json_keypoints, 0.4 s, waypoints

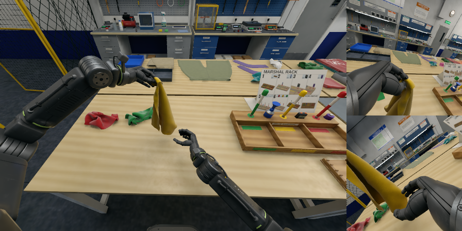R 488 -24 147, 48 85 -20, 87 -49 1, 40, tips 13 13 105, 18 66 106, 4 66 105, -11 66 103, -24 68 92. L 576 71 379, 5 -82 -57, -100 -7 0, 0, tips 10 -45 99, 20 -43 104, 3 -52 105, -11 -44 102, -23 -46 92. Base. Head 0 45. Camera 134 0 635, 71 0 -71, 0 -100 0
{"right": {"points": [429.7, -126.3, 170.7, 461.3, -9.2, 146.3, 513.9, -38.9, 146.7], "thumb": [12.7, 12.8, 104.6], "index": [17.6, 65.8, 105.6], "middle": [3.6, 65.8, 105.2], "ring": [-10.7, 65.8, 102.6], "little": [-23.6, 67.6, 91.6]}, "left": {"points": [569.3, 168.8, 447.0, 565.6, 69.8, 378.6, 585.5, 71.2, 378.5], "thumb": [9.6, -45.2, 99.2], "index": [20.2, -43.4, 103.7], "middle": [2.8, -51.7, 105.2], "ring": [-10.6, -44.0, 102.3], "little": [-22.9, -45.5, 91.5]}, "base": [0.0, 0.0, 0.000], "head": [-0.001, 0.786]}

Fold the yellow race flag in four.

{"right": {"points": [437.1, -65.4, 153.2, 482.7, 49.2, 141.7, 532.0, 13.3, 141.8], "thumb": [12.9, 12.2, 104.8], "index": [17.6, 65.9, 105.5], "ring": [-10.8, 65.7, 102.6], "little": [-23.5, 67.5, 91.6]}, "left": {"points": [569.4, 169.7, 446.9, 565.7, 70.7, 378.5, 585.7, 72.1, 378.4], "thumb": [16.2, -63.9, 87.1], "index": [16.3, -30.9, 96.8], "middle": [3.8, -42.4, 101.4], "ring": [-10.5, -44.6, 102.1], "little": [-22.8, -45.5, 91.5]}, "base": [0.0, 0.1, 0.000]}
